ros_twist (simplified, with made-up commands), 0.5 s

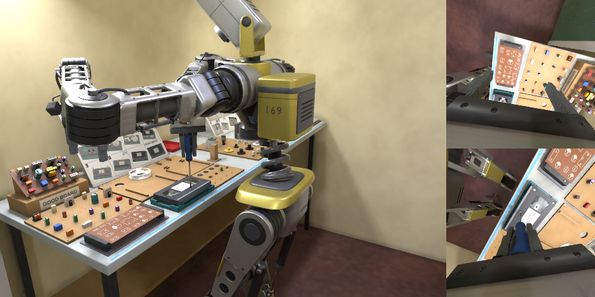R 241 63 966, 0 0 -100, 71 70 0, 25. L 324 375 1042, 0 0 -100, 100 0 0, 110. Base. Camera -421 881 1304, 52 -80 -30, -84 -54 -2

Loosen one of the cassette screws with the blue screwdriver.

right_twist: {linear: {x: 0.001, y: -0.001, z: -0.001}, angular: {x: 0.01, y: 0.00, z: 2.24}}
right_gripper: {position: 0.000}
left_twist: {linear: {x: 0.000, y: 0.000, z: 0.000}, angular: {x: 0.00, y: 0.00, z: 0.00}}
left_gripper: {position: 0.110}
cmd_vel: {linear: {x: 0.000, y: 0.000}, angular: {z: 0.000}}
